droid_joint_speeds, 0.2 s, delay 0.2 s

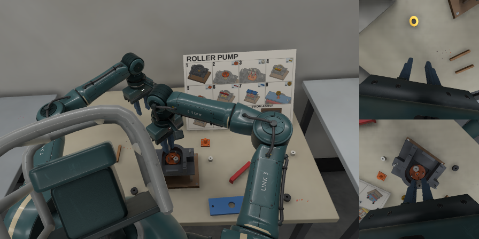R joints 107 7 -91 89 -74 91 21, 409 46 133, 0 0 -100, -87 49 0, 14. L joints 96 29 -86 63 92 -98 -85, 586 208 111, 0 0 -100, -87 49 0, 32. Torso joints 268. Base. Camera -112 -195 814, 67 25 -70, 28 -96 -7

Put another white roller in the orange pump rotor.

[-0.01, -0.01, -0.01, -0.01, -0.01, -0.01, 0.00, 1.00, 0.00, 0.00, 0.00, 0.00, 0.00, 0.00, 0.00, 0.70, 0.000, 0.000, 0.000, 0.00]
